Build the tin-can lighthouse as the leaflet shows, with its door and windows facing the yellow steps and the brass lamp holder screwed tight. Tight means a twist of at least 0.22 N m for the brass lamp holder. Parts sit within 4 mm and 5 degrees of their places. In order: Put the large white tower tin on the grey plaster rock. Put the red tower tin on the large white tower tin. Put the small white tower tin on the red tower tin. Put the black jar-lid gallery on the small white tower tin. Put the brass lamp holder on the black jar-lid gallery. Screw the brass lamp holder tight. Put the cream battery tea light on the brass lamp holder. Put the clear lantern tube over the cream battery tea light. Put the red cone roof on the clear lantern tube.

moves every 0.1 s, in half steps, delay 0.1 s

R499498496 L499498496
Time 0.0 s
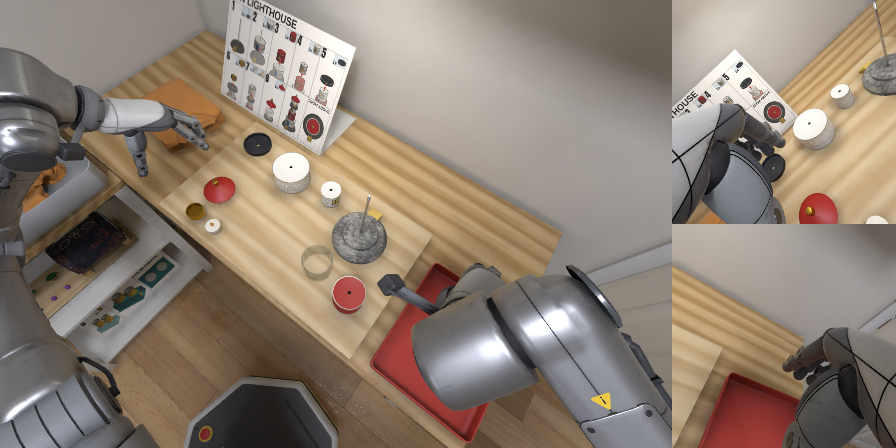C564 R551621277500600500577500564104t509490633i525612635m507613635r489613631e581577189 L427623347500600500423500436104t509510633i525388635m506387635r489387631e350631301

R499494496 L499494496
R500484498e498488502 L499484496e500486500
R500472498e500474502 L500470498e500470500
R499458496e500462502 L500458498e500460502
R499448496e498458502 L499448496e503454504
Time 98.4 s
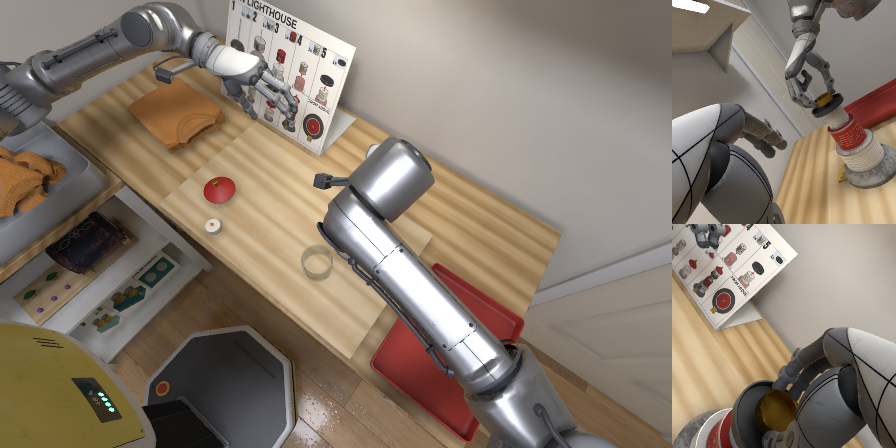C564 R523625331499600501548500588037t514524634i526577635m507578635r489547560e557593232 L471624378544588484417547530099t509507633i526391635m507391635r489457571e349609368

R502508496499602498500t502528492m500487496
R502506496498596497500t502528492
R502506496496580498500t502528492
R502506496497558499500t501518496i498492498m500492498
R504504495499530498500t500503500i500499500m500499500
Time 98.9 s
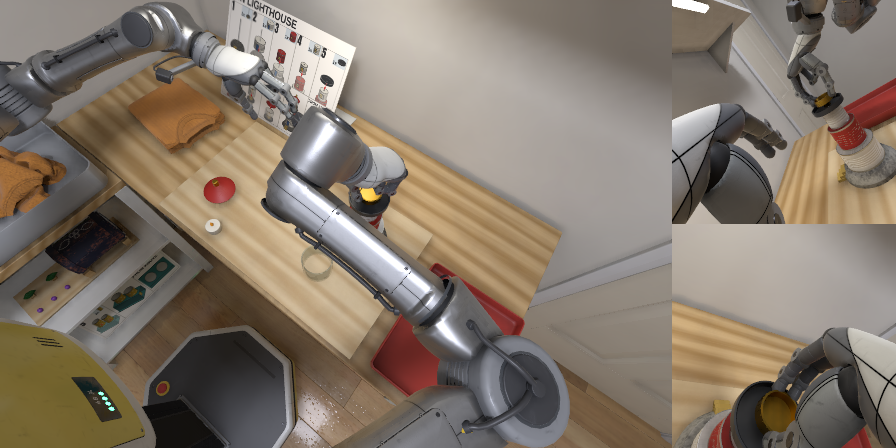C564 R523625331499600501595500530038t514523634i526577635m507578635r489547560e550594251 L471624378544588484417547530099t509507633i526391635m507391635r489457571e349609368

R504500495t500499500i500501500m500501500
R502498496
R502496496i500501500m500501500
R502494496t500501500i500502500m500502500
R501494497500488500500t500498500i500504500m500504500
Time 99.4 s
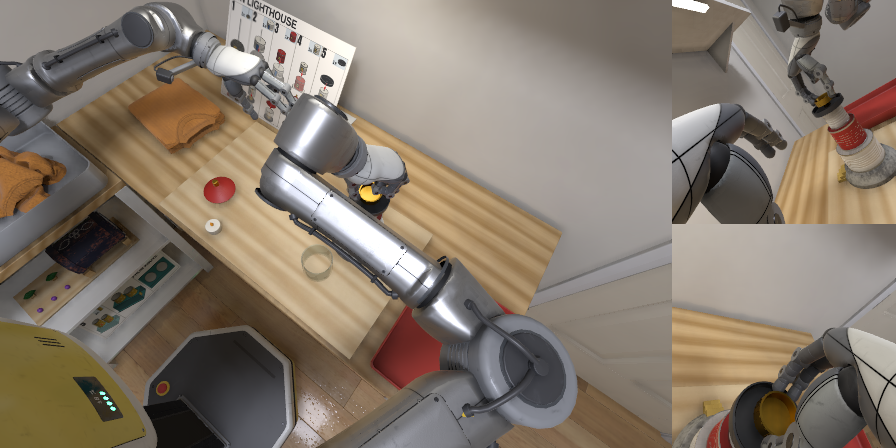C564 R524625331500600500597500526043t514520634i526578635m507579635r489547560e550590252 L471624378544588484417547530099t509507633i526391635m507391635r489457571e349609368

R501496497500460500500t499494499i500508500m500508500r500498504
R501498494500430500500t499494499m500506500r500499505
R501496494500410500500t499496500i499504500r500499506
R501492494501402502500t500499500r500499506
R501490497501400502500t500501501r500499505
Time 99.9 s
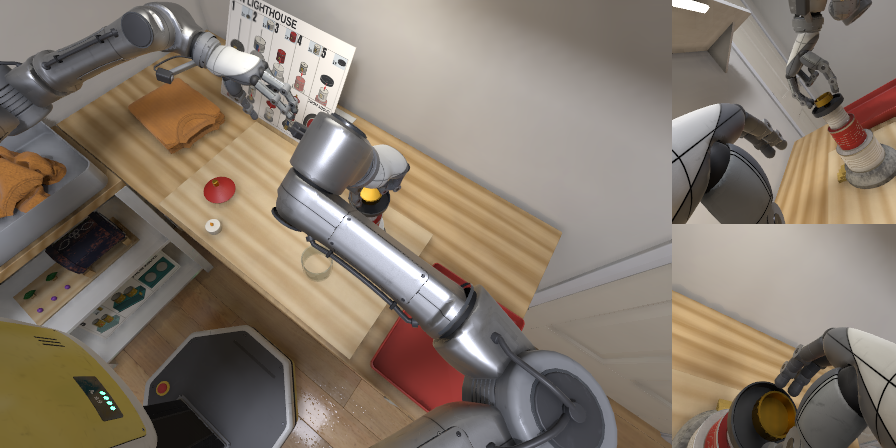C564 R524624331501600499569500572056t513514633i526586635m507586635r489545566e556588237 L471624378544588484417547530099t509507633i526391635m507391635r489457571e349609368

R501494497501398502500r500499504
R501496497501398502500r500499502
R501496497502398503500
R501496497502400503500
R502496499502400503500
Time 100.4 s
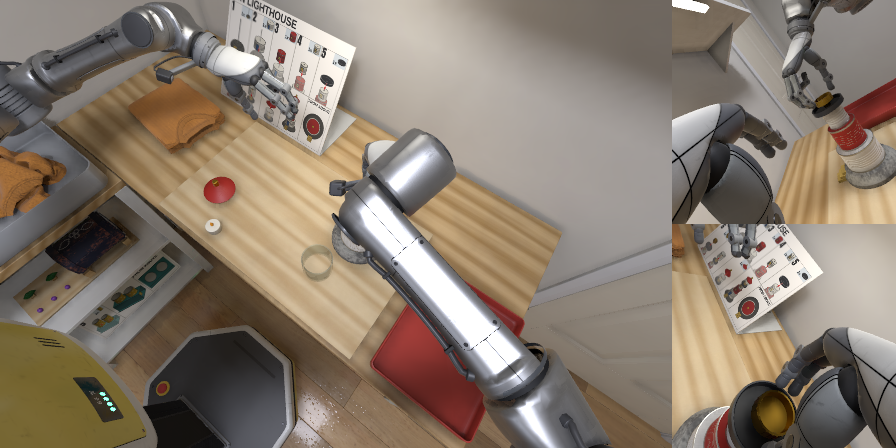C564 R524624331501600499482502598055t513515634i525586635m507587635r489544571e560583224 L471624378544588484417547530099t509507633i526391635m507391635r489457571e349609368

R500496500502400503500
R498496501501400502500
R497496499499398503500
R496496498498398501500
R496496498498398501500
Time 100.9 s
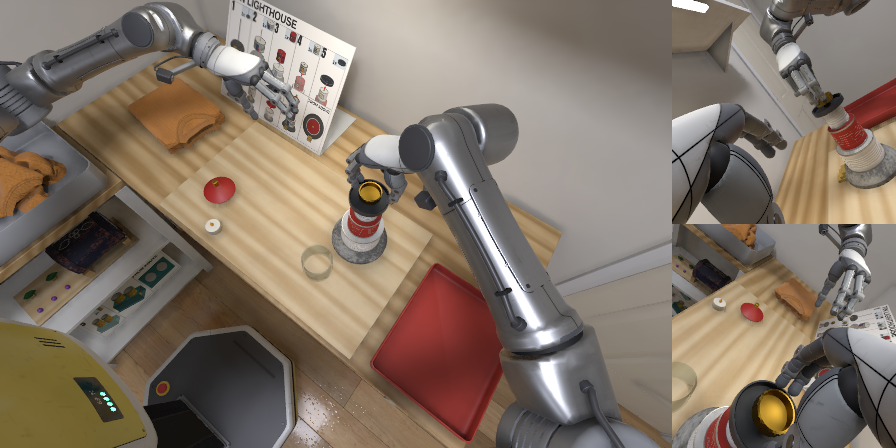C564 R524624331501600501406500535055t513515634i525586635m507587635r489543571e556584239 L471624378544588484417547530099t509507633i526391635m507391635r489457571e349609368

R496498498498402501500
R496498498498412501500
R496500498497424499500
R496504498499440498500
R498508497499456498500t500503500i500498501m500498501
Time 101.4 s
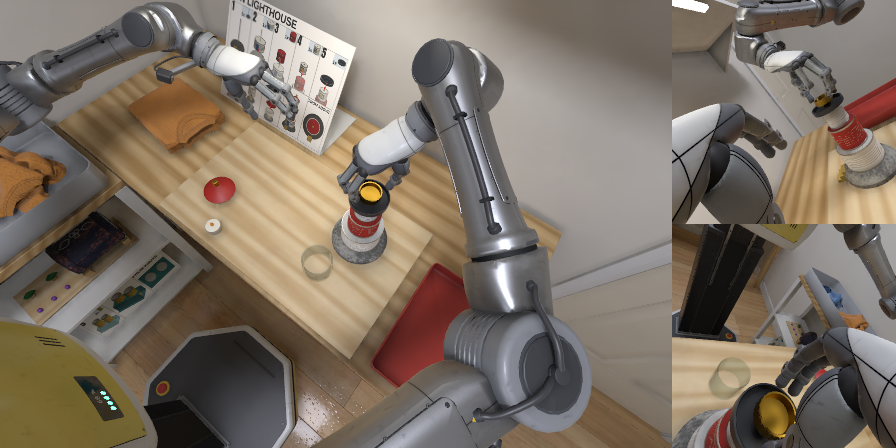C564 R524624331499600501406500466055t513515634i525586635m507587635r489543571e547585258 L471624378544588484417547530099t509507633i526391635m507391635r489457571e348609368

R501506497499466498500t501506500i500494501m500494501
R501502497499476498500t501509500i500491500m500491500
R498500497499488498500t502510500i500489500m500490500
Rt502509500i500494500m500498500
R501498497t500507499i500496499m500497499
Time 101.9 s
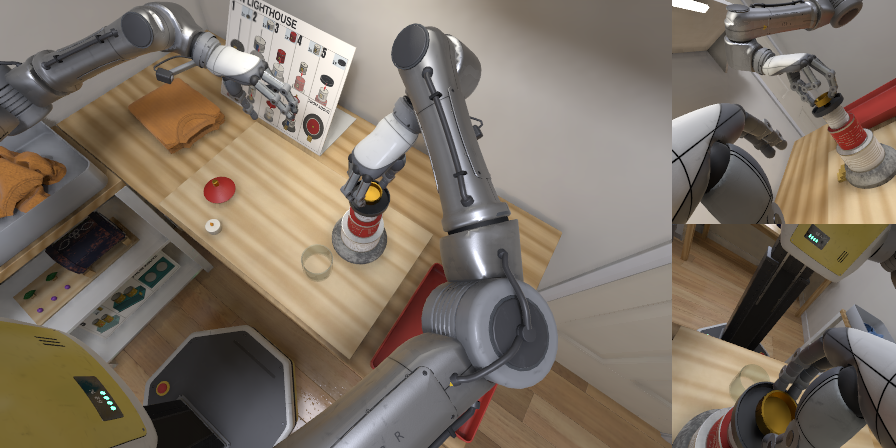C564 R524625331500600500416500446040t514522635i526578636m507579636r489543571e544585263 L471624378544588484417547530099t509507633i526391635m507391635r489457571e348609368

Rt501518495i499492497m499492496r500500497
R501500497500508500500t502528491i498486496m499486495
R499502496500532500500t502528491i498485496m499486495r500500497
R499504496500558500500t502529491i498483496m500484495r500500497
R499508496500582500500t502528491r500500497
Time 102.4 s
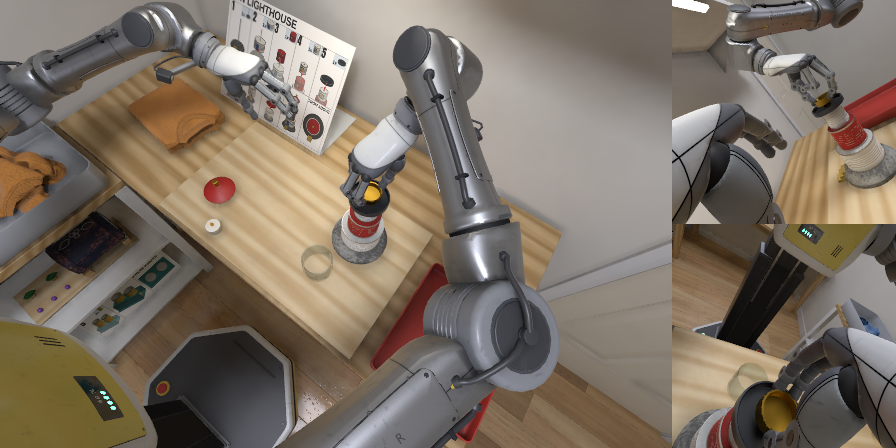C564 R524625331500600500408500460037t514524634i526577635m506578635r489543568e547586258 L471624378544588484417547530099t509507633i526391635m507391635r489457571e349609368

R501508497502596499500t502529492m500485496r500500497
R502506496503600501500t502529491r500501497
R503508498501602502500t502530491r500501497
R503508498501602502500t502530491r500501497
R503508498503602501500t502530491
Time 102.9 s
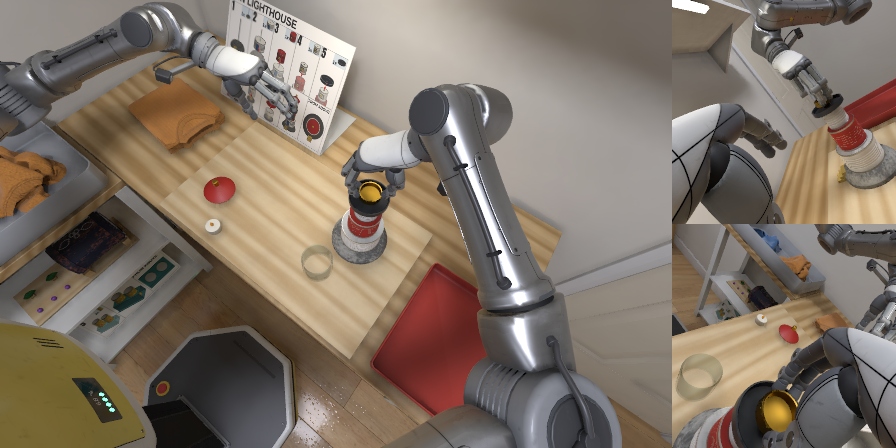C564 R524626331501600499411501546037t514524634i526577635m507577635r489544563e557589235 L471623378544588484417547530099t509507633i526391635m507391635r489457571e349609368

R503508498502602499500t502529491r500501498
R503508498502602499500t502529491
R502508496502602499500t502529491r500502499
R502508496502600499500t502530491
R503508498502600499500t502529491
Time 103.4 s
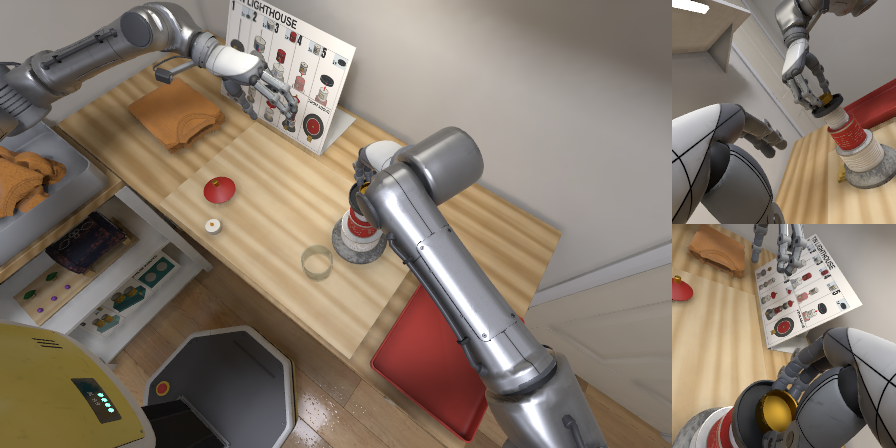C564 R523626331500600499493501600037t514524634i526577635m507577635r489547560e559589225 L471624378544588484417547530099t509507633i526391635m507391635r489457571e349609368

R503508498502602499500t502529491
R503508498499602498500t502529491
R503508498499602498500t502530491
R503508498499604498500t502530491
R502508496498598497500t502530491m500487496
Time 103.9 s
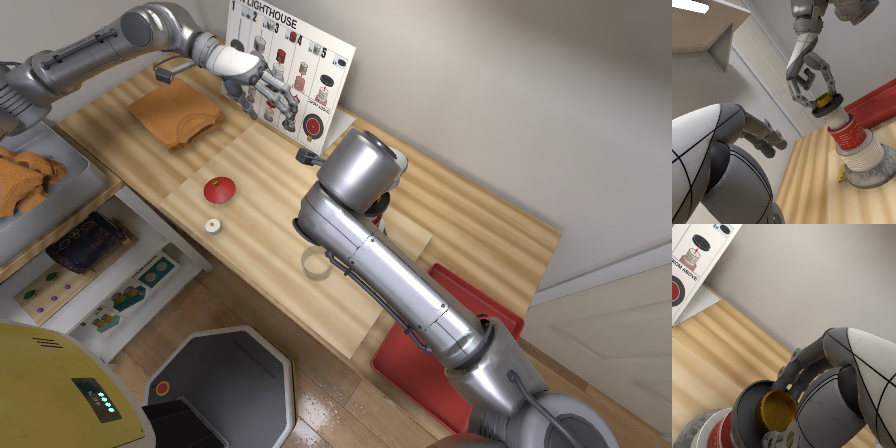C564 R523626331499600500570501571037t514523634i526576635m507577635r489547560e554595242 L471624378544588484417547530099t509507633i526391635m507391635r489457571e349609368

R502508496496580498500t503530491i497486496
R502506496496558498500t501519496i498491498m500492498
R502504496498530497500t500503500i500499500m500499500
R503500493t500499500i501500500m499500500
R501496494i500501500m500501500
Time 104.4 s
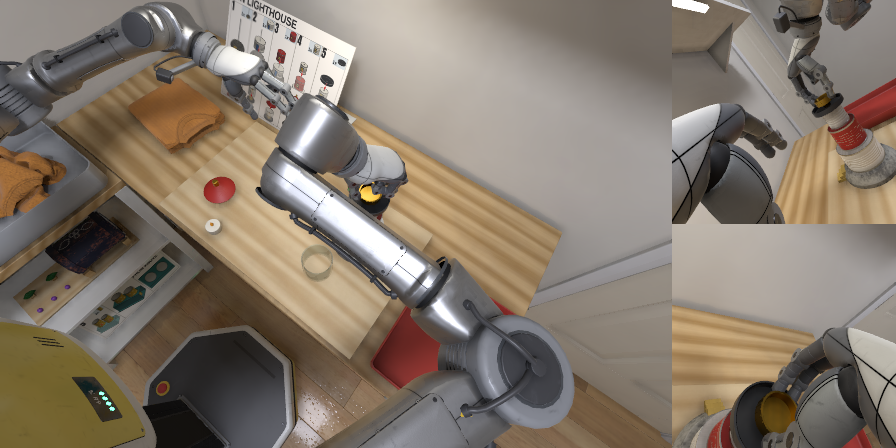C564 R524626331500600500597500526039t514521634i526576635m507577635r489547560e550590253 L471624378544588484417547530099t509507633i526391635m507391635r489457571e349609368

R502496496500500500500i500501500m500501500
R501494497t500500499i500501500m500501500
R499494496500488500500t500498500i500504500m500504500
R501496497500458500500t499494500i499508500m500508500r500498504
R502496496500430500500i499508500r500499505
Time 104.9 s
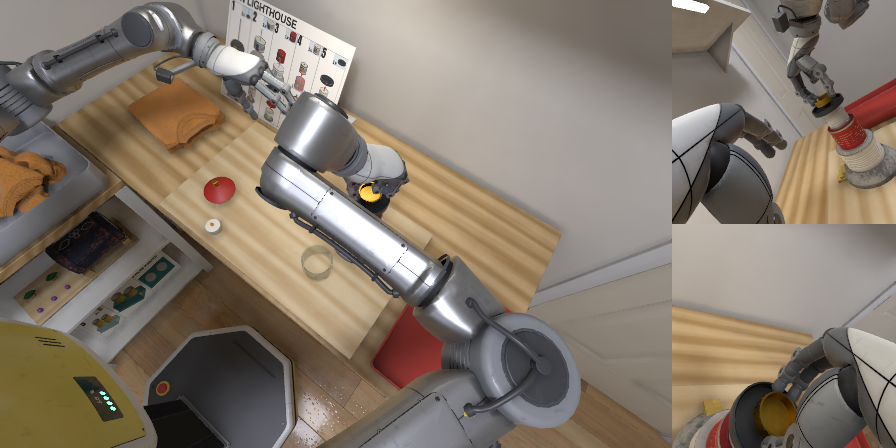C564 R524625331500600499594500533045t513519634i527580635m507580635r489547560e551589250 L471624378544588484417547530099t509507633i526391635m507391635r489457571e349609368

R501492494501412502500t499497500r500499506
R499490496501402502500r500499506
R501492497501398502500m500501500r500499505
R501494497501398502500r500498504
R502496496502400503500
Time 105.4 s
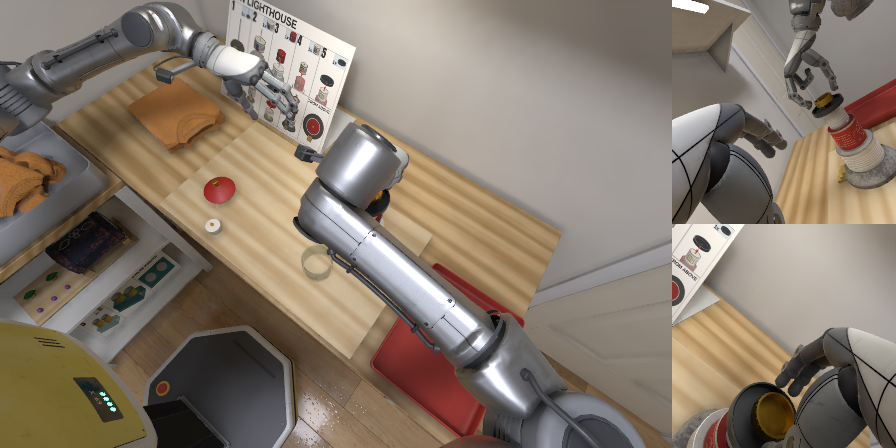C564 R524624331501600498538501593056t513515634i526587635m507587635r489544569e559586229 L471623378544588484417547530099t509507633i526391635m507391635r489457571e349609368

R502498496502398503500
R501498497502398503500
R500496500502400503500
R500494500502400503500
R498496501499398503500
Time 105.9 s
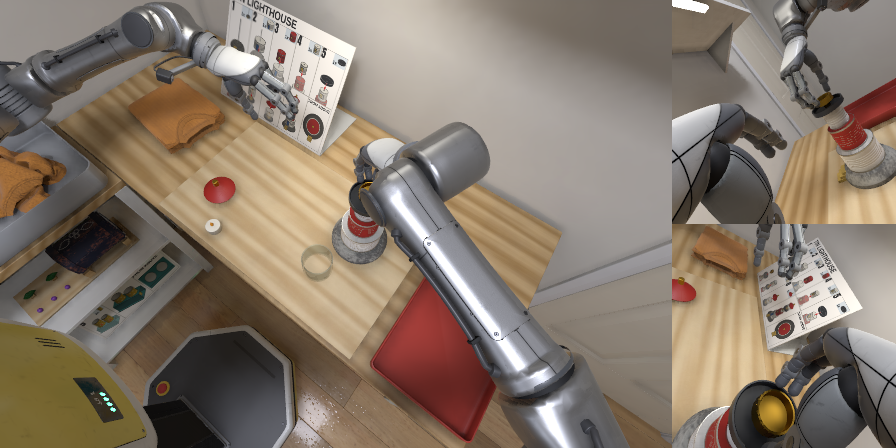C564 R524624331501600499448501585056t513515634i526587635m507587635r489543571e559582227 L471624378544588484417547530099t509507633i526391635m507391635r489457571e349609368

R497496499499398503500
R496496498499398503500
R496496498498398501500
R496498498498402501500
R496496498497412499500
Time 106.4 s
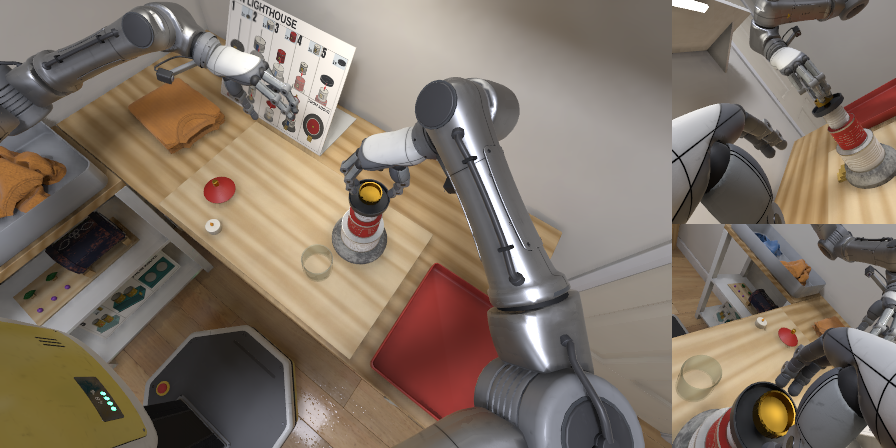C564 R524624331500600501400500499056t513515634i526587635m507587635r489543571e552585249 L471624378544588484417547530099t509507633i526391635m507391635r489457571e349609368

R497500499499424498500
R497504499499440498500
R498508497497456499500t500503500i500497500m500498500
R499506496497466499500t501506500i500494500m500494500
R499502496499476498500t501509500i500491500m500491500
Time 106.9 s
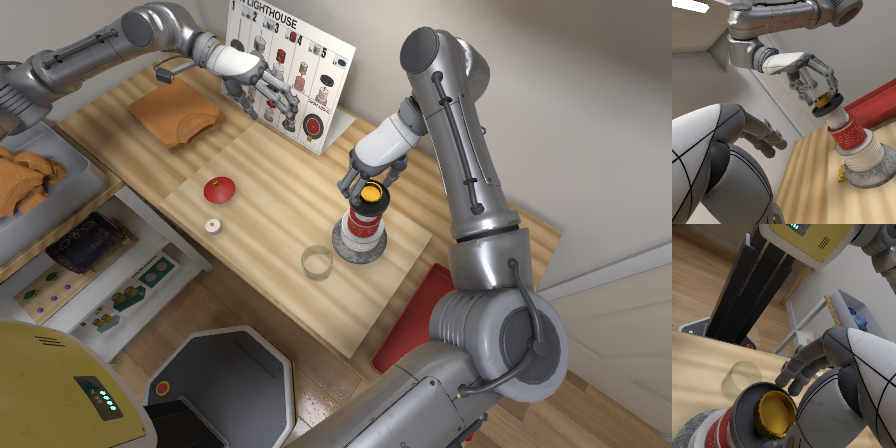C564 R524625331499600500413499450051t513517634i526584635m507585635r489543571e545585262 L471624378544588484417547530099t509507633i526391635m507391635r489457571e348609368

R499500496499488498500t502511500i500490500m500489500
Rt500503500i500497500m500496500
Rt500508498i499497499m500497498r500500499
Rt501520495i499492498m500493497r500500497
R501500497500510500500t502528492i498488497m499488496
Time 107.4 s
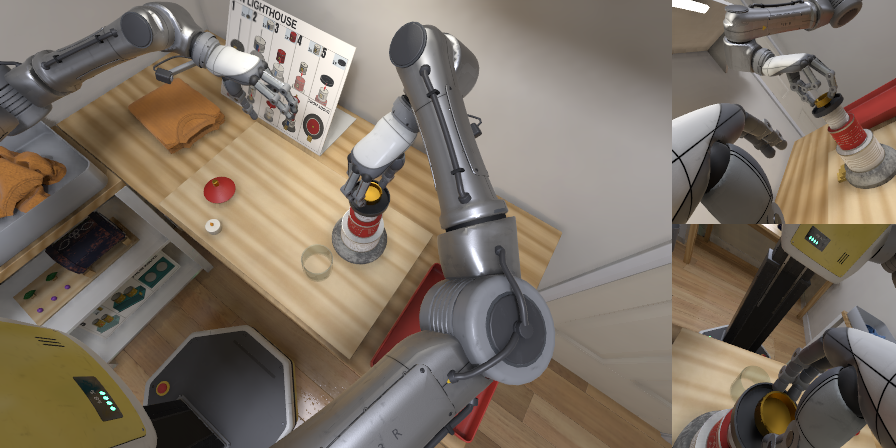C564 R524625331500600499416500446040t514523634i526579635m507579635r489543570e544585263 L471624378544588484417547530099t509507633i526391635m507391635r489457571e348609368

R501502497502532499500t502526492r500500497
R499506496502558499500t502528492i498484497m499485496r500500497
R499508496501582502500t502527493m500485496r500500497
R501508497501596502500t502528492r500500497
R503506498501602502500t502529492i498486497m500487496r500501497
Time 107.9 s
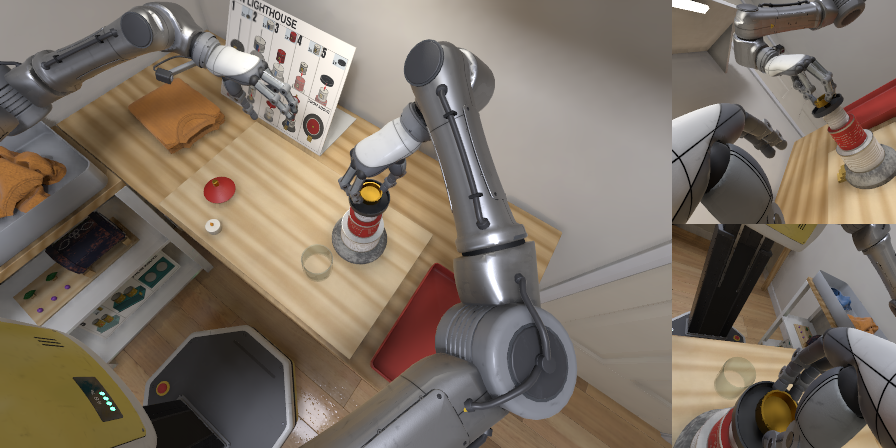C564 R524626331500600499400500491037t514524634i526577635m506578635r489543565e551588250 L471623378544588484417547530099t509507633i526391635m507391635r489457571e349609368

R503508498501602502500t502529492r500501497
R503508498503602501500t502528492
R503508498503602501500t502528492r500501498
R503508498503602501500t502528492
R503508498501602502500t502528492r500501499
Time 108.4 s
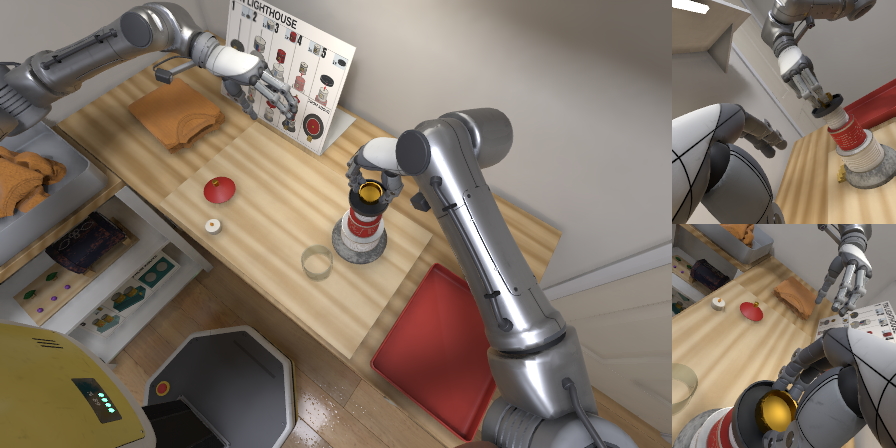C564 R524626331500600499434501575037t514524634i526578635m506578635r489545561e559588228 L471623378544588484417547530099t509507633i526391635m507391635r489457571e349609368

R502508499500602500500t502528492r500502499
R502508499502602499500t502528491
R502508499502600499500t502528491
R503508498502602499500t501528491
R503508498499602498500t501528492
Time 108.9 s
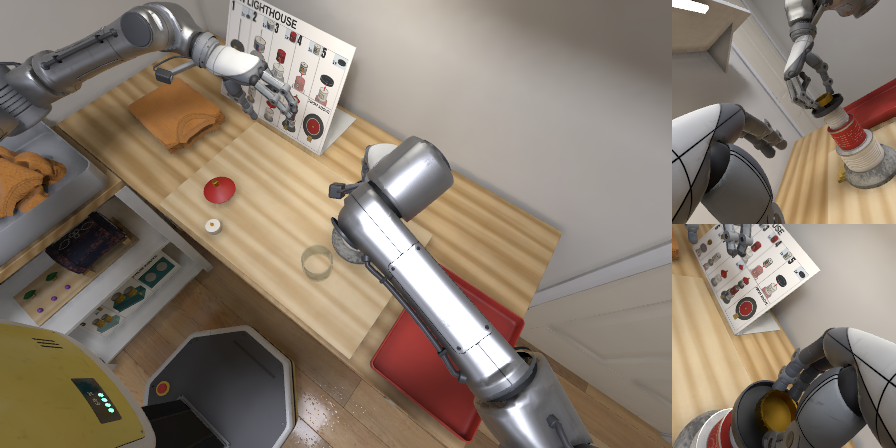C564 R523626331499600501531500595037t514524633i526577635m506577634r489547560e558592229 L471624378544588484417547530099t509507633i526391635m507391635r489457571e349609368

R502508499499602498500t501528492
R502508499499602498500t501529492
R503508498499598498500t501529492m500488497
R502506496498582497500t501529492
R502506496496558498500t501518496i499492498m500493498
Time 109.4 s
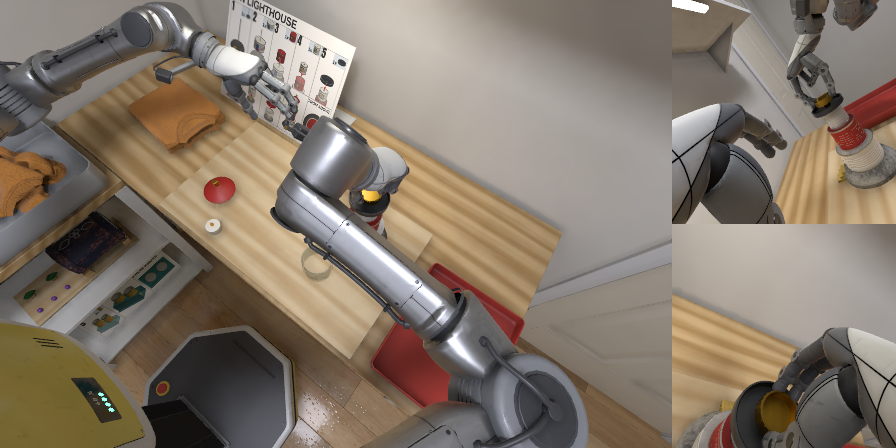C564 R523626331499600502590500543037t514523634i526577635m507577634r489547560e550596250 L471624378544588484417547530099t509507633i526391635m507391635r489457571e349609368

R502504496496530498500t500503500i500499500m500499500
R502502496t500499500i500501500m500501500
R502498496
R502496496i500501500m500501500
R501494497t500501500i500501500m500501500
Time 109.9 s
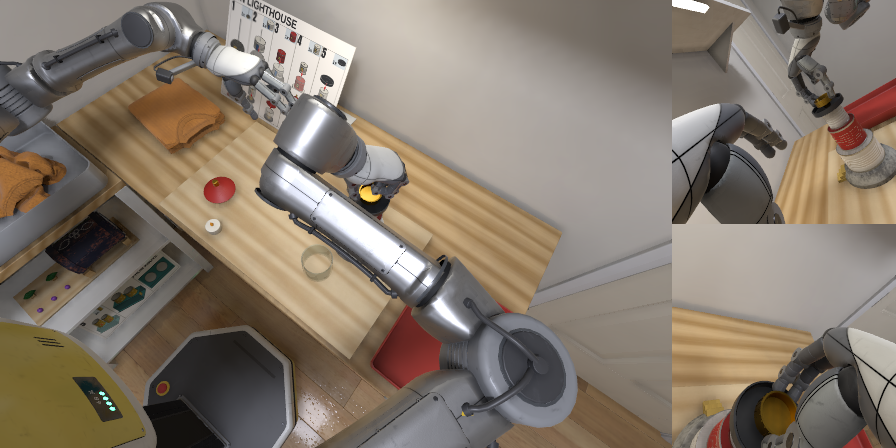C564 R524626331500600500597500525042t514520634i526578635m507578635r489547560e550590253 L471624378544588484417547530099t509507633i526391635m507391635r489457571e349609368

R501494497500488500500t500498500i500504500m500504500
R501496497500458500500t499494499i500508500m500508500r500498504
R501498494500430500500t499493499r500499505
R501496494501410502500t499496500r500499506
R501492494501402502500t500500501m500501501r500499506
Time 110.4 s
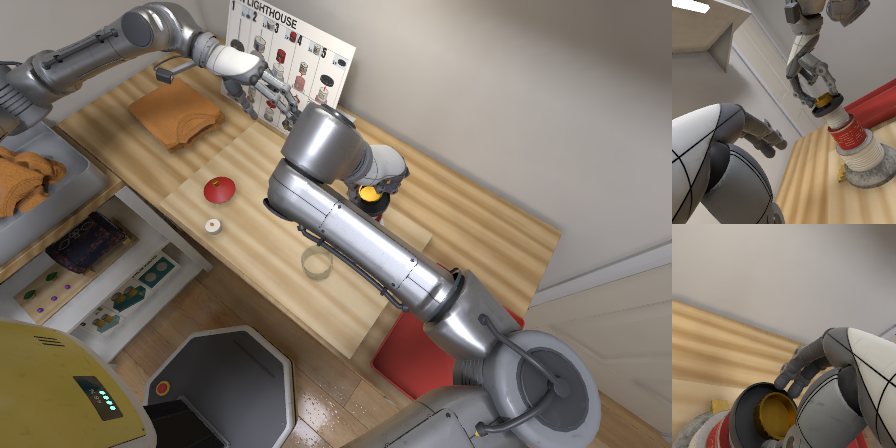C564 R524625331501600499582500558056t513514633i526586635m507586635r489545564e555588242 L471624378544588484417547530099t509507633i526391635m507391635r489457571e349609368

R499490496501398502500r500499505
R501492497501398502500r500499504
R501496497501398502500r500499502
R501498497502398503500
R502496499502400503500
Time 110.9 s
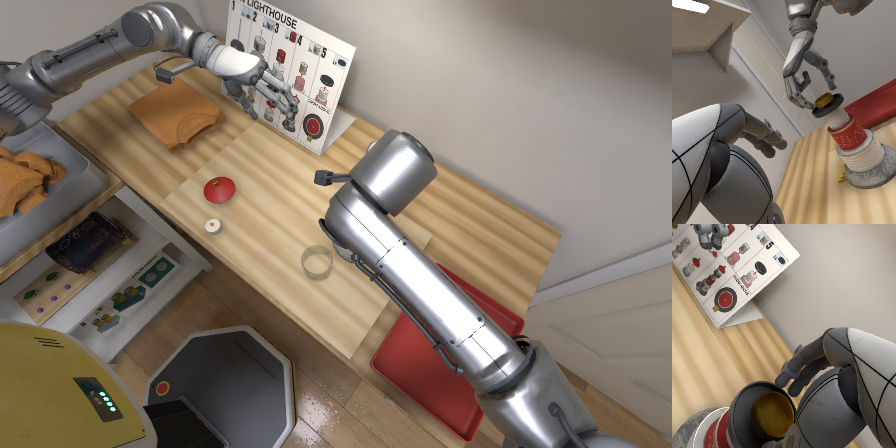C564 R524624331501600498501502600055t513515634i526586635m507586636r489544571e560584225 L471624378544588484417547530099t509507633i526391635m507391635r489457571e349609368

R502496499502400503500
R500496500502398503500
R497496499501398502500
R497496499499398503500
R497496499498398501500
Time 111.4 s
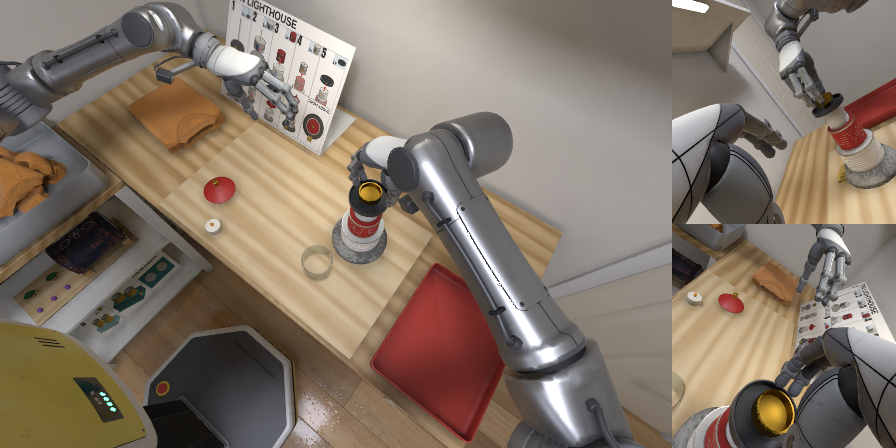C564 R524624331501600500420501560055t513515634i526586635m507586636r489543571e558583234 L471624378544588484417547530099t509507633i526391635m507391635r489457571e349609368

R496496501498398501500
R494496499498402501500
R496496498498410501500
R498500497497424499500
R498504497499440498500
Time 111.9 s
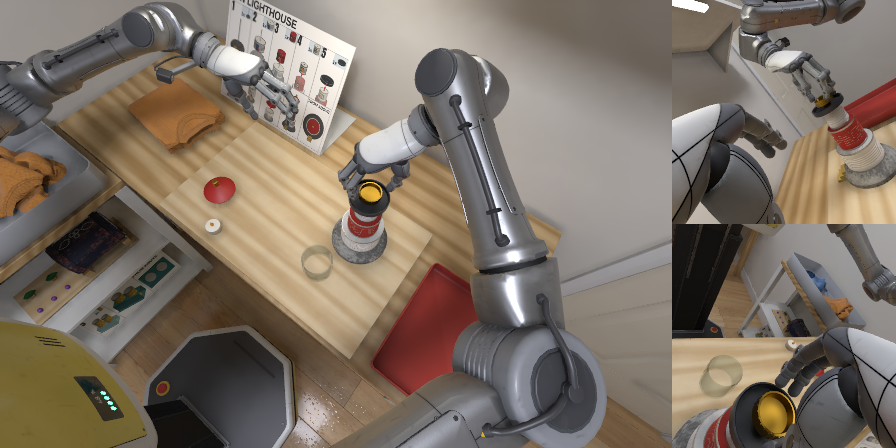C564 R524624331499600501403500477055t513515634i526586635m507586636r489543571e548584256 L471624378544588484417547530099t509507633i526391635m507391635r489457571e349609368

R498506497499456498500t500503500i500497500m500497500
R498504497499466498500t501506500i500494500m500493500
R498502497499476498500t502509500i500491500m500490500
R498502497499488498500t502511500i500490500m500489500
R501500497t502509500i500495500m500499500
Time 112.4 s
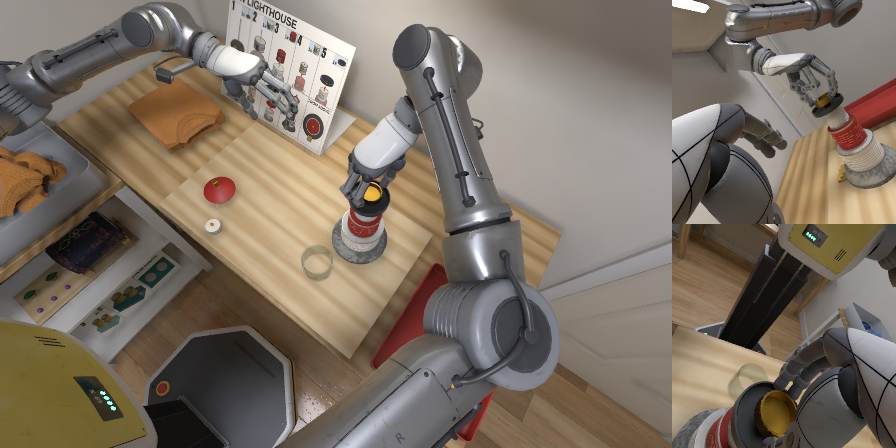C564 R524625331500600501416500445040t514522634i526579635m507578636r489543571e544585263 L471624378544588484417547530099t509507633i526391635m507391635r489457571e348609368

Rt500507498i499497499m500496498
Rt501518495i498492498m500490496r500500497
R499502496500510500500t502528491i498486496m500484494
R499502496500532500500t502527492i498485497r500500497
R499504496500558500500t502529492i498484497m499484495r500500497
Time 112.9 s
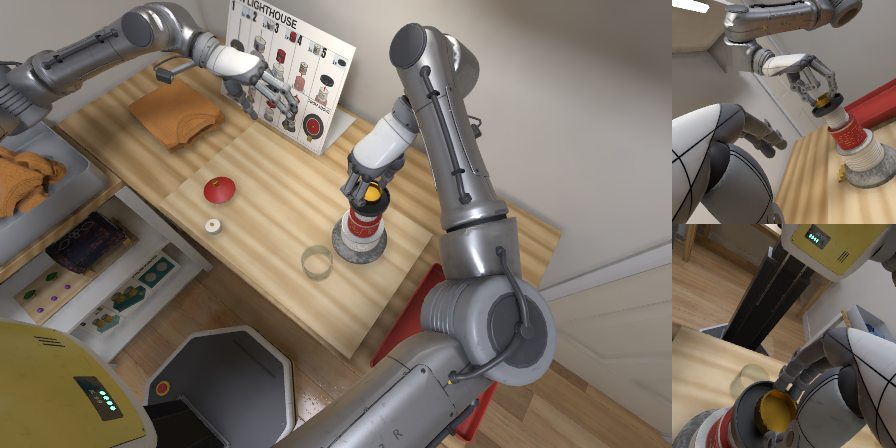C564 R524626331500600500411500454038t514524634i526578635m507578635r489543568e545585261 L471624378544588484417547530099t509507633i526391635m507391635r489457571e349609368

R502504496502582499500t502528492i498485497r500500497
R502506496502596499500t502529491r500500497
R502506496501602502500t502529491r500501497
R502506496501604502500t502529491r500501497
R502508496503602501500t502529491r500501497
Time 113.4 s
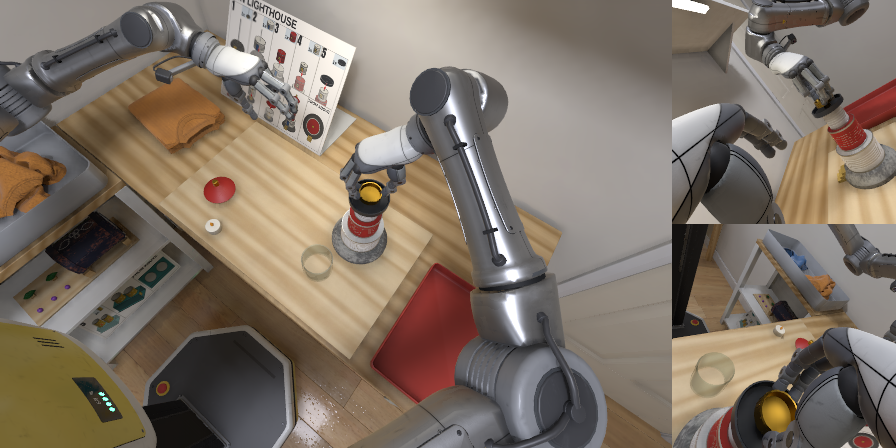C564 R524626331501600499407502537037t514524634i526578635m506577635r489544563e555588240 L471624378544588484417547530099t509507633i526391635m507391635r489457571e349609368

R502508496503602501500t502529492r500501498
R502508496503602501500t502529492r500501498
R502506496502602499500t502529492r500501499
R501508497502602499500t502529492r500501499
R501508497502602499500t502529492
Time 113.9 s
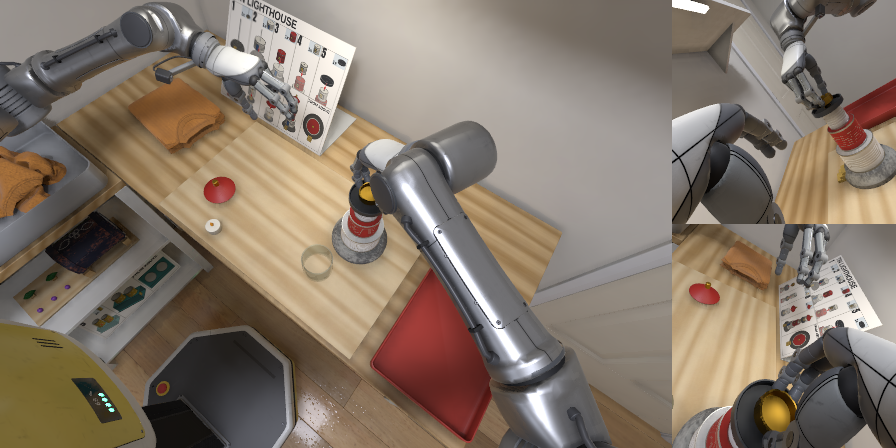C564 R524626331501600499466502594037t514524634i526578635m506577635r489546560e559587225 L471624378544588484417547530099t509507633i526391635m507391635r489457571e349609368

R501508497502602499500t502529491
R501508497502602499500t502529491
R501508497502602499500t501529491m500486496
R502508499499604498500t501529491
R502506499499604498500t501529491
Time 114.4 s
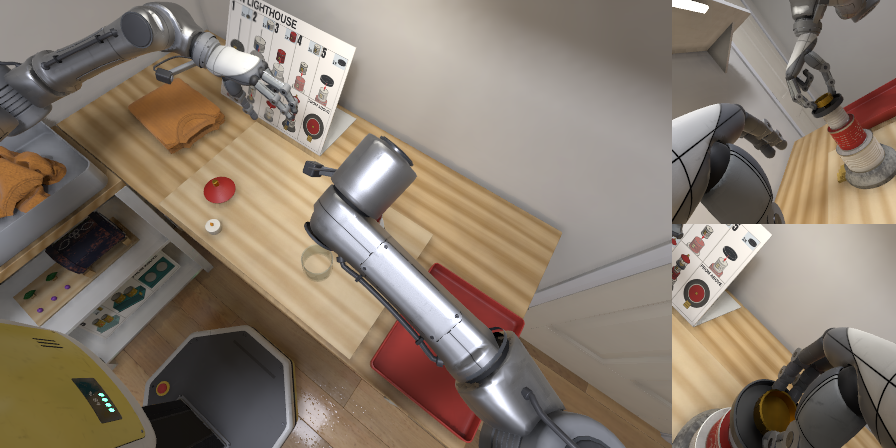C564 R524626331499600500557500582037t514524634i526577635m506576635r489546560e556593237 L471624378544588484417547530099t509507633i526391635m507391635r489457571e349609368

R500506500498596497500t501530491
R499506498498580497500t501530491m501488496
R501506497499558498500t501519496i499492498m501493498
R501502497499530498500t500503500i500499500m500499500
R501500497t500499500i500501500m499500500
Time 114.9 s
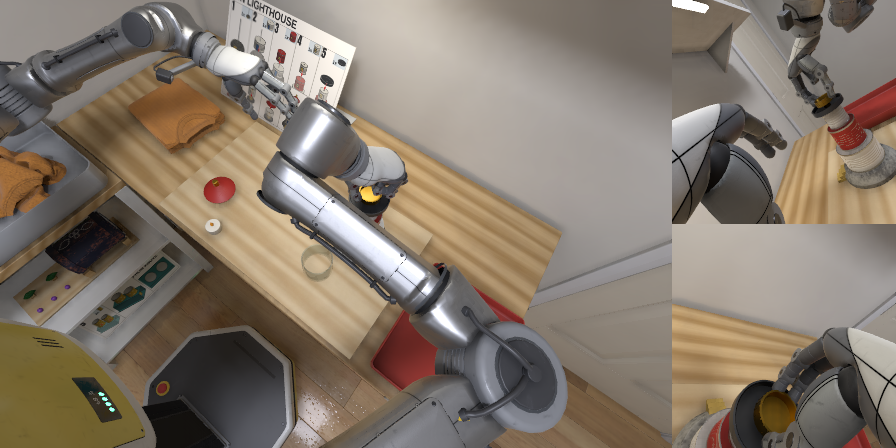C564 R524626331500600500597500524038t514522634i526577635m506577635r489546560e550590253 L471624378544588484417547530099t509507633i526391635m507391635r489457571e349609368

R502498499m499500500
R501496497i500501500m500501500
Rt500501500i500502500
R501496497500488500500t500498500i500504500m500504500
R501496497500458500500t499494500i500508500m500508500r500498504
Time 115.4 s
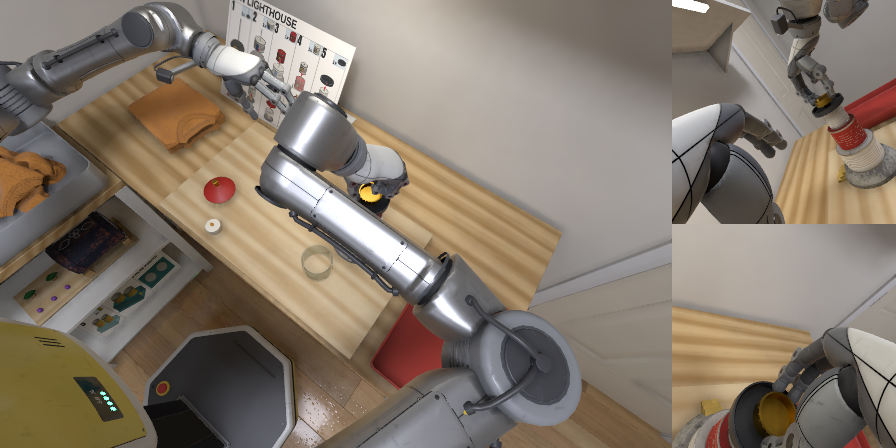C564 R524625331500600500597500525043t513520634i526579635m506578635r489546560e550589252 L471624378544588484417547530099t509507633i526391635m507391635r489457571e349609368

R502498496501430502500t499493500m501508500r500499506
R501494494501410502500t499496500r500499507
R501490494501402502500t500499500r500499506
R499492496501398502500t500501500r500499505
R501494497501396502500
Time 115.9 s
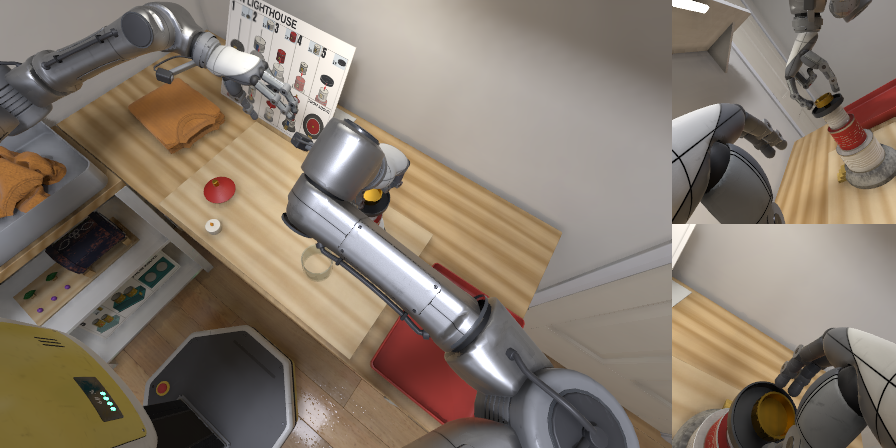C564 R524624331501600498555501583057t513514634i526586635m507587635r489544569e558586233 L471623378544588484417547530099t509507633i526391635m507391635r489457571e349609368

R501496497501398502500t500501500
R502496499502398503500
R501496497502398503500
R502494499502398503500
R500496500502398503500
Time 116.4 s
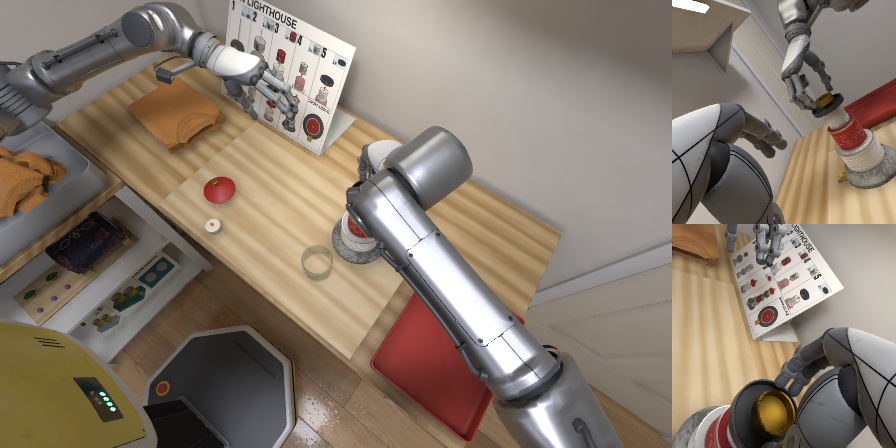C564 R524624331502600499456502590056t513515634i526586635m507587635r489544571e560581225 L471624378544588484417547530099t509507633i526391635m507391635r489457571e349609368

R498496501501398504500
R497496499499398503500
R496494498499398503500
R496496498498398501500
R496496498498400501500
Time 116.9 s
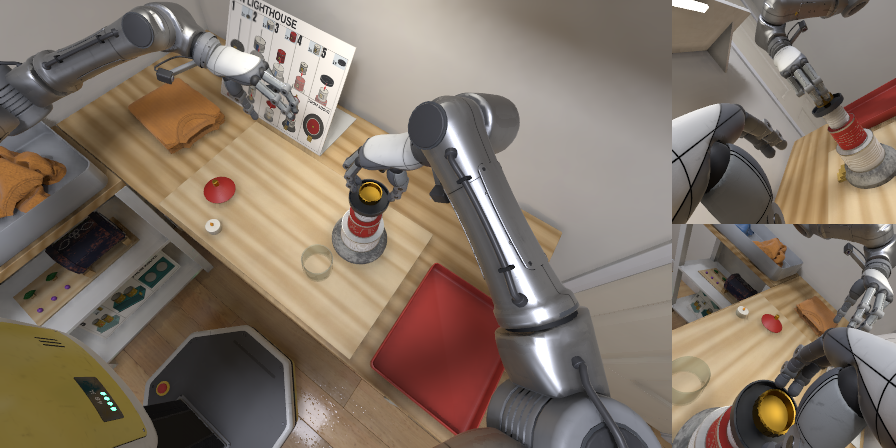C564 R524624331500600501404500526056t513515634i526586635m507587635r489544571e554584244 L471624378544588484417547530099t509507633i526391635m507391635r489457571e349609368

R496496498497408499500
R497500499497424499500
R497504499497442499500
R498506497499456498500t500503500i499497500m500497500
R499504496499466498500t501506500i499494500m500494500
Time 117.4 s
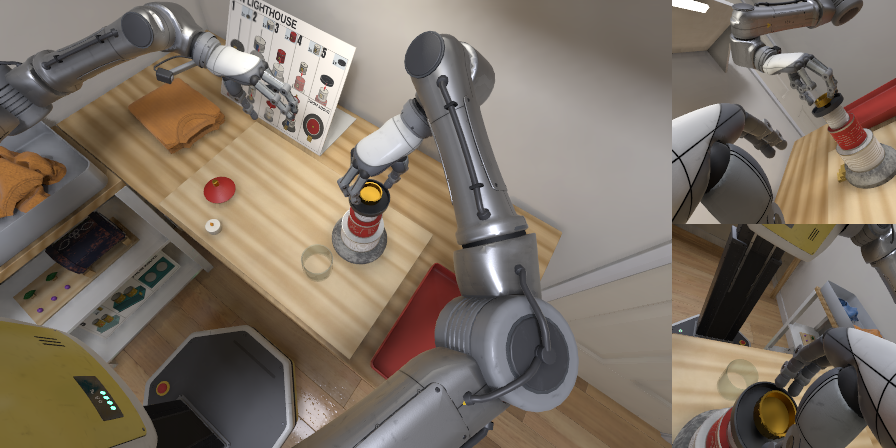C564 R524625331500600500409500458056t513515634i526586635m507587635r489544571e546585260 L471624378544588484417547530099t509507633i526391635m507391635r489457571e348609368

R499502496499474498500t501509500i500491500m500491500
Rt502511500i500490500m500490500
Rt500504500i500497500m500499500
R501500497t500508498i499497499m500496498r500500499
R501500497500500500500t501519495i499492498m500491496r500500497
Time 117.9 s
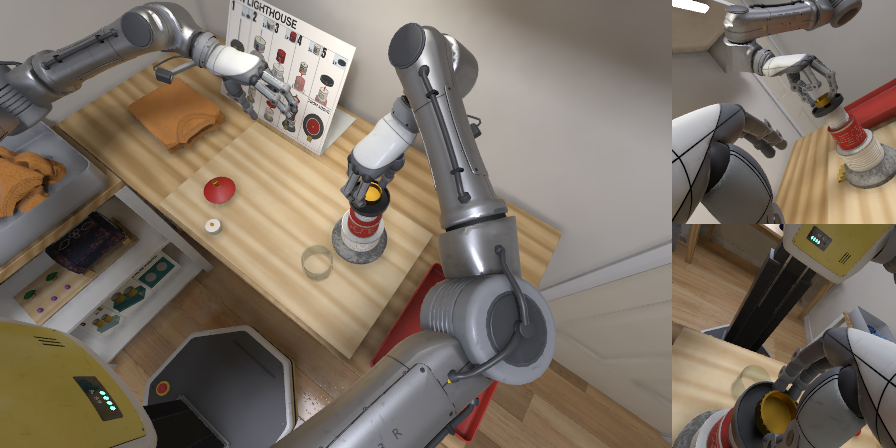C564 R524625331500600500417500445041t514522634i526579636m507580636r489544571e544585263 L471624378544588484417547530099t509507633i526391635m507391635r489457571e348609368

R501502497500510500500t502527492i499487497m499486495
R501504497500534500500t502526493r500500497
R499508496500560500500t502528492i498484496m499484495r500500497
R499510496500584500500t502527492m500484496r500500497
R502510496502598499500t502528492i498485497m500485496r500500497
